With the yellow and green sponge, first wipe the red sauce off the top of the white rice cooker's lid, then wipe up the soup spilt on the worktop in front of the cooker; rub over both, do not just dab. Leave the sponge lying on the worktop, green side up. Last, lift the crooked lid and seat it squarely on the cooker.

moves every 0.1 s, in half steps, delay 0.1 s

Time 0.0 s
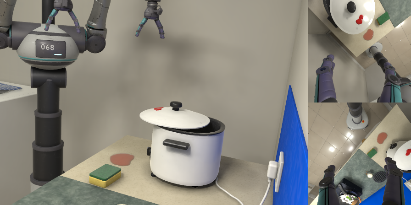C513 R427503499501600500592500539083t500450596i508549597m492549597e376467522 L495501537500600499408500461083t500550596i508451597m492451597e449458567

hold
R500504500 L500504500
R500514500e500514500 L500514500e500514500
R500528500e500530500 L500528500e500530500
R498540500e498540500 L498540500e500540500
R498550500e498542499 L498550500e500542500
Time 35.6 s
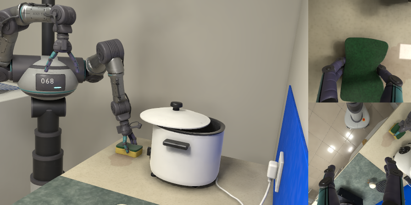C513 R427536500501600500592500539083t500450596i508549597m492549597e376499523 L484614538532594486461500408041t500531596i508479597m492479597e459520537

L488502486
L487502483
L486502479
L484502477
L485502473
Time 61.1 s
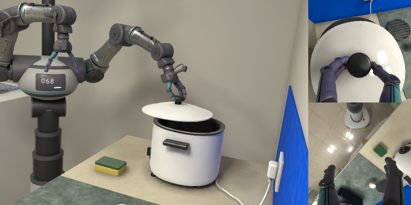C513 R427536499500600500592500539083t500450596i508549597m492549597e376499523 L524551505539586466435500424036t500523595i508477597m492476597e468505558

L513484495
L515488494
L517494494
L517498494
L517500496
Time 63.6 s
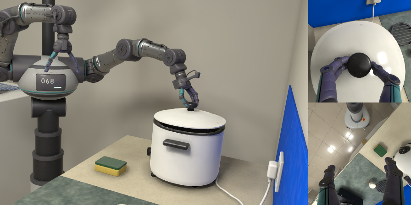C513 R427536499500600500592500539083t500450596i508549597m492549597e376499523 L534556501539586466435500424036t500523595i508477597m492476597e476518552

L498502500502500501500
L498504500
L498504500502500501500
L498504500t500471487i500525491m500526491
L498504500
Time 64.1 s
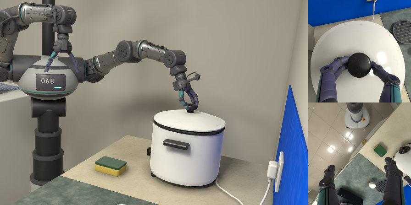C513 R427536499500600500592500539083t500450596i508549597m492549597e376499523 L534557501538587468435501424036t500523595i508477597m492476597e477520551

L499504502
L499504502
L499502502
L498500500
hold
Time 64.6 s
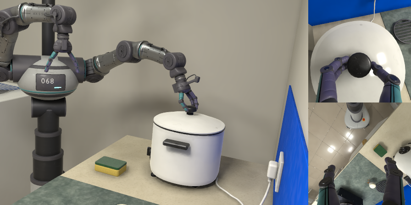C513 R427536499500600500592500539083t500450596i508549597m492549597e376499523 L534559501538587468435501424036t500523595i508477597m492476597e477520551

hold
hold
hold
hold
hold
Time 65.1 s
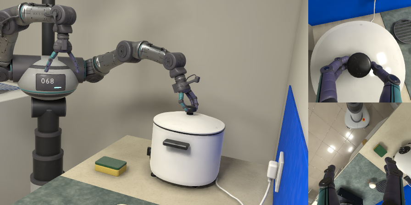C513 R427536500500600500592500539083t500450596i508549597m492549597e376499523 L534559501538587468435501424036t500523595i508477597m492476597e477520551

L500502500t500484496i500513497m500514497
Lt500500501i500501500m500501500
Lt500501500i500499500m500499500
hold
Lt500500499i500499500m500499500
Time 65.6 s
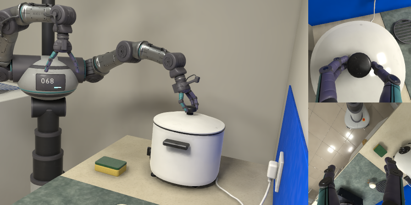C513 R427536500501600500592500539083t500450596i508549597m492549597e376499523 L534559501538587468435501424040t500525596i508475597m492474597e477520551

Lt500501500
Lt500505500i500495500m500495500
Lt500509500i500492500m500493500
Lt500511500i500490500m500490500
Lt500511500i500489500m500489500
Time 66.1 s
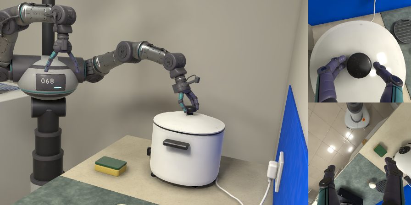C513 R427536500501600500592500539083t500450596i508549597m492549597e376499523 L534559501538587468435501424051t500531596i508469597m492469597e477520551

Lm500492500
hold
hold
hold
hold
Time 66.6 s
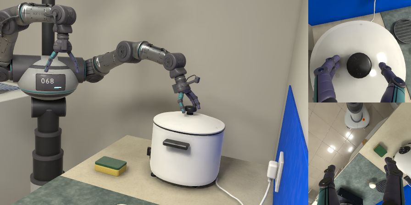C513 R427536500501600500592500539083t500450596i508549597m492549597e376499523 L534559501538587468435501424069t500540596i508460597m492460597e477520551

hold
L499494502t500503500i500497500m500497500
L497486505t500507500i500493500m500494500
L493476506t500509500i500491500m500492500
L489470507
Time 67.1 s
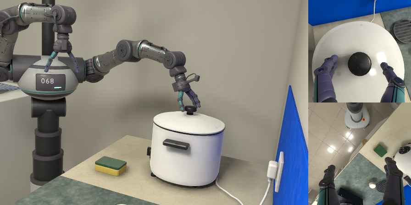C513 R427536500501600500592500539083t500450596i508549597m492549597e376499523 L534557502538587468435501424078t500545596i508455597m492455597e476519552

L486468510
L485466512
L479464516
L473462517
L470460520e480458528
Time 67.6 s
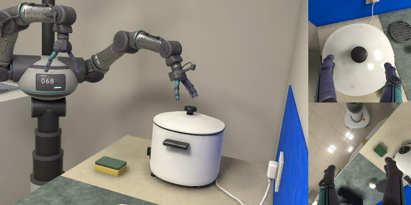C513 R427536500500600500592500539083t500450596i508549597m492549597e376499523 L529548505538587468435501424083t500550596i508450597m492451597e473511555

L469460523e479460530
L467462525
L465464524
L463468524
L465472524
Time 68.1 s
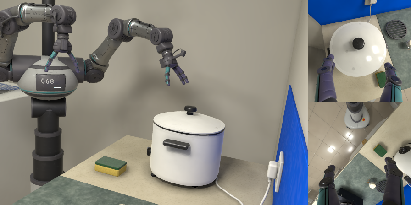C513 R427536500501600500592500539083t500450596i508549597m492549597e376499523 L520538511538587468435501424083t500550596i508451597m492451597e466500563

L469476523
L471480518
L478486512
hold
hold
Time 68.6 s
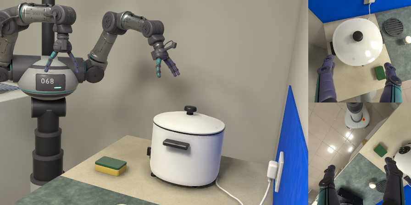C513 R427536500501600500592500539083t500450596i508549597m492549597e376499523 L513533515538587468435501424083t500550596i508451597m492451597e459494569

hold
hold
hold
hold
hold
